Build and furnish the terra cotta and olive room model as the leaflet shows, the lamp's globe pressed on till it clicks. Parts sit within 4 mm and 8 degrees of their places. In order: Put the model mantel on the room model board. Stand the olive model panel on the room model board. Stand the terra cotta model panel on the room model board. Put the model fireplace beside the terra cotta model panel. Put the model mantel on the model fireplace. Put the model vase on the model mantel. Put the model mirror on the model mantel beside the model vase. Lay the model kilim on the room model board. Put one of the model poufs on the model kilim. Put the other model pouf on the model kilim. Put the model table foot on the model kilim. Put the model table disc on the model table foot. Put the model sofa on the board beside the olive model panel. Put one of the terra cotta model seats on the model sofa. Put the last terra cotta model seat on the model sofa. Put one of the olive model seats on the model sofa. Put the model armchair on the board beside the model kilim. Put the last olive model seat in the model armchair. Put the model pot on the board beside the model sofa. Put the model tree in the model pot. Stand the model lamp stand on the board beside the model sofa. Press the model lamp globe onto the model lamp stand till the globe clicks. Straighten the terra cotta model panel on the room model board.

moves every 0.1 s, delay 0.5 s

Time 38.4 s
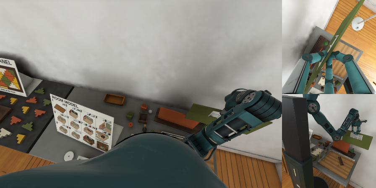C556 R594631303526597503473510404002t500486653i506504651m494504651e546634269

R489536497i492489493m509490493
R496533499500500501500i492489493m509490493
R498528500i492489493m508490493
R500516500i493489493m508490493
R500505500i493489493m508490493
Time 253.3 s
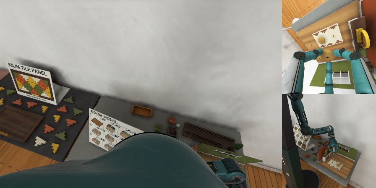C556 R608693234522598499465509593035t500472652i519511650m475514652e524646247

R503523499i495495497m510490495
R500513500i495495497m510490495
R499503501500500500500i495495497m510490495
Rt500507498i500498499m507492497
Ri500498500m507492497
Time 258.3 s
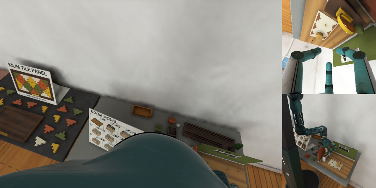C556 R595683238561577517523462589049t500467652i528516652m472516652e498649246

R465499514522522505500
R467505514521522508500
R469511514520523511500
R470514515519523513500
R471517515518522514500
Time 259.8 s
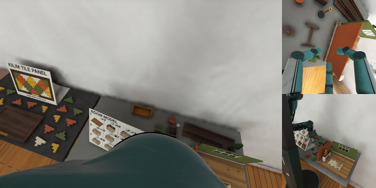C556 R544688261545589506576465446049t500467652i528516652m472516652e466641242

R480521512503512521500
R482524511501506519500
R484528509499501515500
R490529505499499509500
R495527502
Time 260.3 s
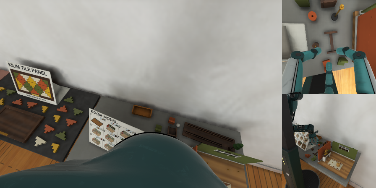C556 R531698268511599509554502416049t500467652i528516652m472516652e468642242

R498517501
R500506500
hold
hold
R501509499500499500500
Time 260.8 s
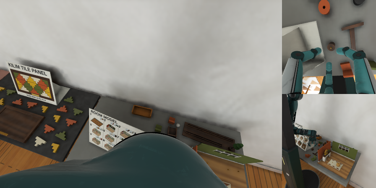C556 R522712273485598509545515412049t500467652i528516652m472516652e475644240

R502518497
R502520498i500500501
R501518500
R501516500
R500513499
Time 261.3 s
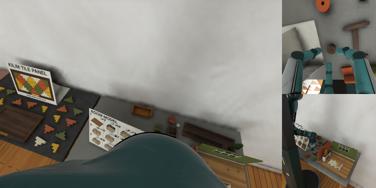C556 R522715273486598510545515412049t500467652i528516652m472516652e476645241

R500508499
hold
R500500500
Ri501501500
Rt500503500i497499500m502499500
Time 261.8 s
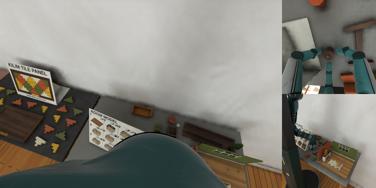C556 R523725273485598510546515413049t500467652i528516653m472516652e479646242

Rt500508500i492496500m507496500
R500501500t500512500i489494500m510494500
Rt500512500i489494500m510494500
R500499500t500502499i497498499m502499499
R500499500t500505497i492495496m507496496
R500501500t500510495i486492492m514492493
Rt500513495i484491491m516491492
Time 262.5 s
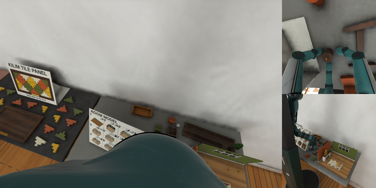C556 R522727272485598509546515412039t500472652i524514653m475514652e480646242

R500497499
R500488498500500499500t500511495
R500479498500501498500
R504472497500505495500
R509468495501508493500
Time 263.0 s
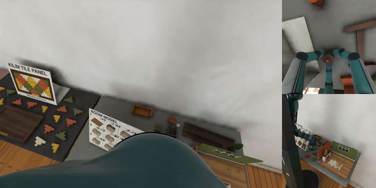C556 R522727272485598509546515412026t500478652i518510652m481511651e480646242

R518464491501512493500
R526462488500514493500
R534461485499514493500
R539459482498513492500
R541460480497511491500
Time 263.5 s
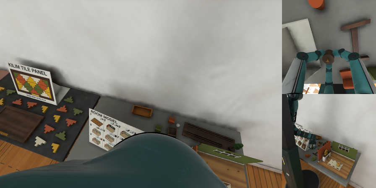C556 R524717271491599510542513410026t500479651i518510652m481511651e472643243

R541462479497509491500
R542463479496507490500
R543465479496506488500
R545471478496506488500
R548480477496506491500
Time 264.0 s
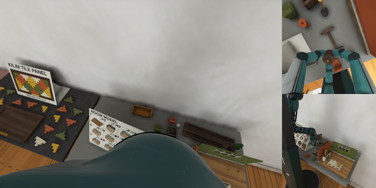C556 R541695263508599509521508403026t500479651i518510652m481511651e476645250

R551496477498506494500
R552511477499505498500
R549524477500504502500
R545533478501504505500
R537538481501504506500
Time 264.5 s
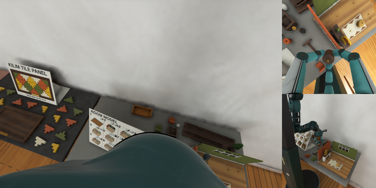C556 R565677251529596501509498400026t500479651i518510652m481511651e495649248

R530540485501503507500
R524540489502502509500
R520539491502501511500
R515534493503500514500
R510528496504500515500
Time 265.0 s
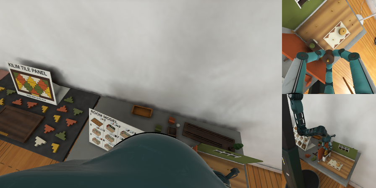C556 R591688238526596498500498400026t500479651i518510652m481511651e517648241

R505524498503500510500
R501522500501500504500
R498513501
hold
R499500500
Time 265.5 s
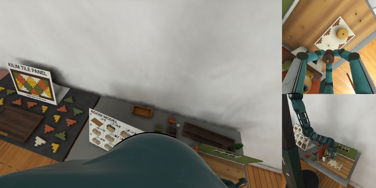C556 R603708233505600502497502400026t500479651i518510652m481511651e540640233

hold
hold
hold
R501502501502500501500
R502504502503500502500
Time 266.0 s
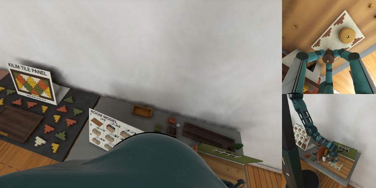C556 R603715233498600504497504400026t500479651i518510652m481511651e544637232

R502504502503500502500
R502504502503500501500
R502504501503500501500
R501504500
R500504500
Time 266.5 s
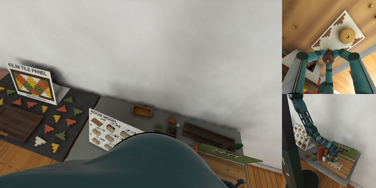C556 R603716233497600506497506400026t500479651i518510652m481511651e546636231

R500504500
R500504500
R499505500
R500500500m513491493
Rm513491494
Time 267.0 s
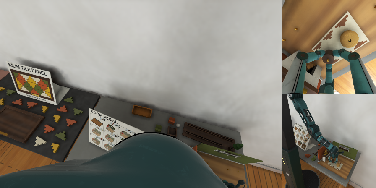C556 R604718234495599510497510401026t500479651i518510652m481511651e551632229

R500500501m513491494
Rm513491494
Rm514491493
Rm514490493
R499500500m514490493
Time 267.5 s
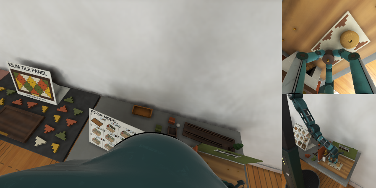C556 R604719233495599510497510401026t500479651i518510652m481511651e552632229

R498501500499500499500i486491493m514490493
R497502501m514490493
R497501501m514490493
R498500500m514490493
Rm514490493
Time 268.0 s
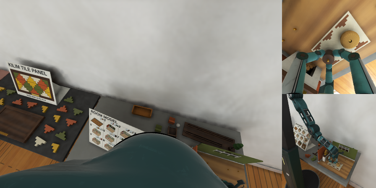C556 R604719234495599510497510401026t500479651i518510652m481511651e551632229

R500501499m513490493
Rm513490493
R501500499m513490493
R502500499m513490493
R502500500m513490493
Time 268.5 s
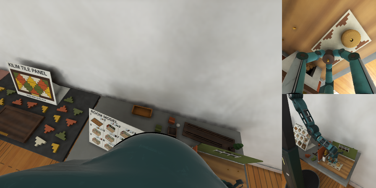C556 R603719234496600509497509400026t500479651i518510652m481511651e549634230

R501500501m513490493
R501500502m513490493
R500500502m513490493
Rm513490493
R499500502m513490493
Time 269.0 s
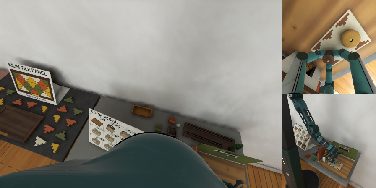C556 R604720233496600509497509400026t500479651i518510652m481511651e550633229

R498500501m513490493
R498500500m513490493
Rm513490493
R499502500m513490493
R500503500i485491492m513490493
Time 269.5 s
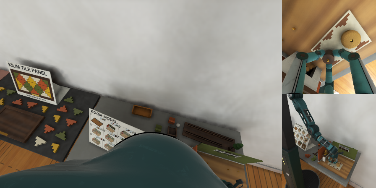C556 R604720234496600509497509400026t500479651i518510652m481511651e550633230

R500505500m513490493
R501506500m513490493
R501504500m513490493
Ri486491492m513490493
Rm513490493
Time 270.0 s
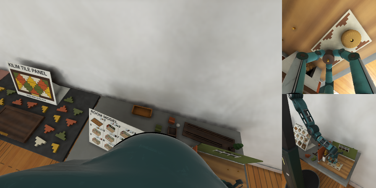C556 R603720234496600509497509400026t500479651i518510652m481511651e550633229

Rm513490493
Ri486491493m513490494
R500503500t500506498i492495497m508494497
Rt500501500i499499500m501499500
R499503499t500499500i501500500m499500500
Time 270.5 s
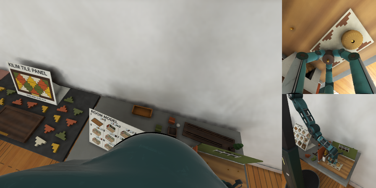C556 R604722234496600509497509400026t500479651i517510651m481511651e553631229

R498502498t500499500i501501500m499501500
R497501498t500498499i502501500m499501499
R496502497t500498499i503502500m498501499
R496498497t500497500i505503501m497502500
R497490499t500497500i505503501m498501500
R499481500
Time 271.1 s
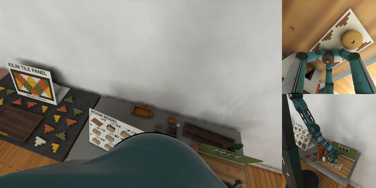C556 R604722233496600509497509400029t500477652i518510651m479512652e552631229

R500476500
R500475500i502501500m499501500
R500478501t500499501m498501501
R499485501500500500500
R499493500
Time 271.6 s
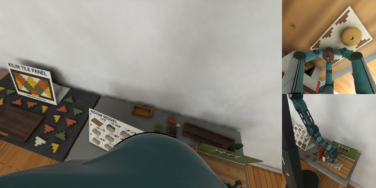C556 R602718233496600509497509400037t500472652i523513652m477513651e547635230

hold
hold
hold
Rt500497501i502501501m497501501
Rt500485504i513507504m487507504
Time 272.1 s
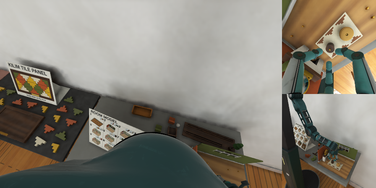C556 R602708233497600509497509400041t500471652i525514652m475514652e543638231

Rt500470505i529517505m471517505
Rt500458501i540523501m461523501
Rt500462497i535520497m464521497
Ri522513495m478513495
Rt500487496
Rt500493498
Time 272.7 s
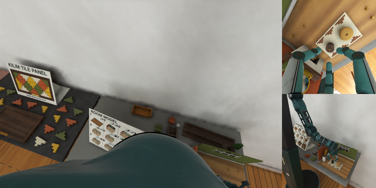C556 R602708233496600509497509400070t500456657i537521656m463521656e543638231

hold
hold
Rt500502500
R500498501498499497500t500508500i496498500m504498500
R498492502496496491500t500513500i491495500m509495500
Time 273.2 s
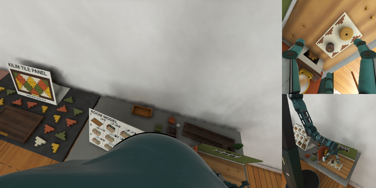C556 R602708233496600509497509400148t500416653i572542653m428542653e543638231

R495486505493492485500t500512500i490494500m510494500
R493481508491489482500t500509500i491495500m509495500
R490475513490486481500t500506500i491495500m509495500
R486470518489483481500t500505500i491495500m509495500
R484467521489481480500t500505500i491495500m509495500
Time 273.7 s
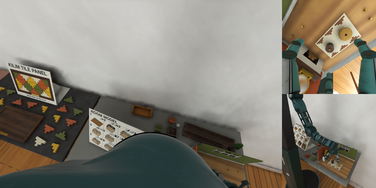C556 R602707233502600506500506400140t500422653i568539653m432539653e539640233

R484465522488479481500t500506500i491495500m509495500
R484464523487478482500t500507500i490494500m509495500
R483464524487477483500t500508500i490494500m509495500
R484466524487476485500t500508500i490494500m510494500
R484471524486476486500t500508500i490494495m510494496
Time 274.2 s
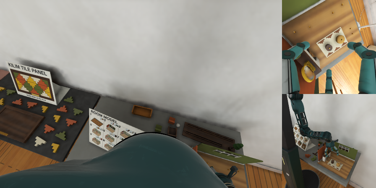C556 R597692240538592493526482405110t500434653i554531653m446531653e517648242

R483477523485476488500t500508500i495497499m509495493
R482482523485475490500t500508500i496497495m504498496
R481486523486474491500t500511495i498499496m502499497
R481489522485474491500t500502500i496498498m503498499
R482491521485474492500t500506500i492495496m508495497
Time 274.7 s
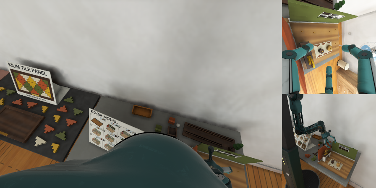C556 R589673253567574495552449432080t500446653i539523652m460523652e500649246

R483493521486474493500t500504496i500500499m500500499
R484494521486474493500t500507498i497498499m503498500
R485495522485474493500t500509497i494496498m506496498
R485497522485474493500t500499499i502501500m498501500
R486499521485474493500t500500499i499500499m500500499
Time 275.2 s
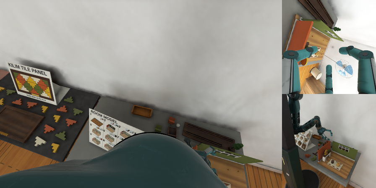C556 R579665266578562512563425480063t500455652i532519647m468518646e490648242

R487500520485474493500t500502499i497498499m503498499
R487500521485474493500t500498499i505503501m496503501
R487499521485474493500
R486500520485474493500t500496499
R485500520485474493500
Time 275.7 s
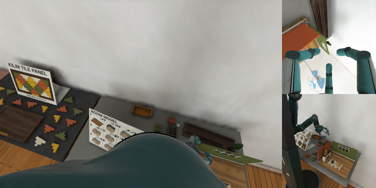C556 R571662279574558533549419531054t500462648i530517645m470517645e487647236

R484500519484474492500i501500500
R483499519484474492500
R481499518485475492500
R480500517485475491500
R478499516485474491500
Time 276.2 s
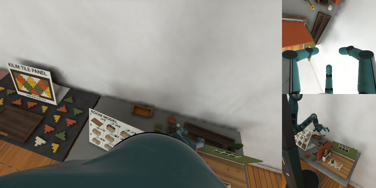C556 R563662290561561550513430570062t500460646i534520646m466519646e490647232

R476497515485475491500
R475496515485475490500
R473495515486475490500
R472495514486475489500
R470494512487474489500
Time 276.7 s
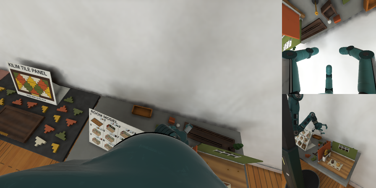C556 R552662300545569557465456582062t500460646i534520646m466520646e495647230

R469493511487474489500
R467492511488474488500
R464492511489474487500
R462491508490474487500
R460490505491473488500
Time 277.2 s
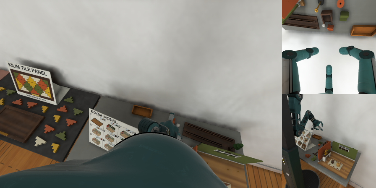C556 R536660308533577555423488563062t500460646i534520646m466520646e502648231

R458491501491473489500
R457493496491472489500
R455496491492472489500
R455499487493472489500
R455501484493471490500
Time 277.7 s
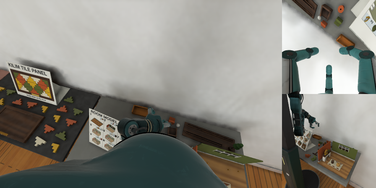C556 R516655312526581552403519518062t500460646i534520646m466520646e507648236

R456502482493471492500
R455501480493470493500
R454500478494470493500
R453499475495470494500
R451498472495470496500
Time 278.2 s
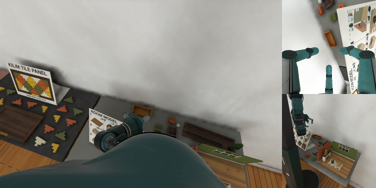C556 R491653307517584551415539464062t500460646i534520646m466520646e510649240

R451496470495472498500
R452495471496475498500
R455495473497479499500
R459495476497483499500
R469496482497488499500
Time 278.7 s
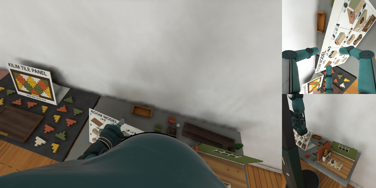C556 R465652294501588547454543422062t500460646i534520646m466520646e508649244

R485498491498494500500
hold
hold
hold
hold
